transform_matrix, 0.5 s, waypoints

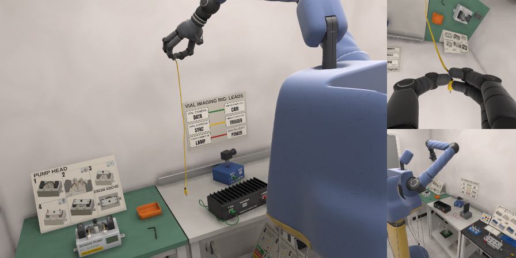R 696 126 767, 63 36 -69, -13 92 36, 0, tips 0 -14 159, 15 3 161, -15 11 161. Base. Camera -505 833 860, 81 -52 -29, -56 -82 -11
matrix: -0.767 -0.134 0.627 0.696 0.137 0.921 0.364 0.126 -0.627 0.365 -0.688 0.767; gripper: 0.000; thumb: 0.000 -0.014 0.159; index: 0.015 0.003 0.161; middle: -0.015 0.011 0.161
base: 0.000 0.000 0.000

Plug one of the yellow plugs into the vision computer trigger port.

matrix: -0.750 -0.145 0.645 0.704 0.138 0.919 0.368 0.127 -0.646 0.366 -0.670 0.816; thumb: 0.000 0.000 0.150; index: 0.015 -0.007 0.154; middle: -0.015 -0.001 0.154
